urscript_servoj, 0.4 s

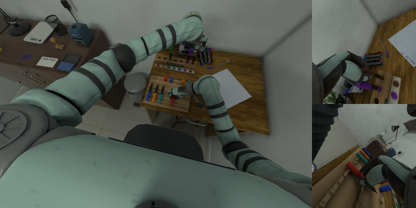R joints 22 14 -25 105 84 -97 -20, 382 -13 28, 0 15 -99, 2 99 15, 12, tips 13 26 105, 18 51 106, 3 51 106. L joints 78 11 -53 55 65 -65 38, 630 -89 136, 4 -3 -100, -81 59 -5, 15, tips 12 -26 105, 21 -53 106, 6 -54 106. Torso joints 230. Base. Camera 126 14 577, 33 11 -94, 22 -97 -3
servoj([0.3879, 0.2358, -0.4298, 1.8360, 1.4732, -1.6996, -0.3496]) # right
rq_move(217) # right
set_thumb([0.013, 0.026, 0.105]) # right
set_index([0.018, 0.051, 0.106]) # right
set_middle([0.003, 0.051, 0.106]) # right
servoj([1.3568, 0.1899, -0.9231, 0.9602, 1.1395, -1.1357, 0.6575]) # left
rq_move(209) # left
set_thumb([0.012, -0.026, 0.105]) # left
set_index([0.021, -0.053, 0.106]) # left
set_middle([0.006, -0.054, 0.106]) # left
set_torso([0.230])
set_base([0.000, 0.000, 0.0000])

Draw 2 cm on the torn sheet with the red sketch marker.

servoj([0.4100, 0.2520, -0.4292, 1.8783, 1.5001, -1.7309, -0.2817]) # right
rq_move(255) # right
set_thumb([0.014, 0.039, 0.101]) # right
set_index([0.017, 0.044, 0.103]) # right
set_middle([0.003, 0.048, 0.104]) # right
servoj([1.3739, 0.2073, -0.9095, 1.0042, 1.1607, -1.1885, 0.6921]) # left
rq_move(176) # left
set_thumb([0.012, -0.020, 0.105]) # left
set_index([0.020, -0.058, 0.106]) # left
set_middle([0.006, -0.058, 0.106]) # left
set_base([0.000, 0.000, 0.0002])
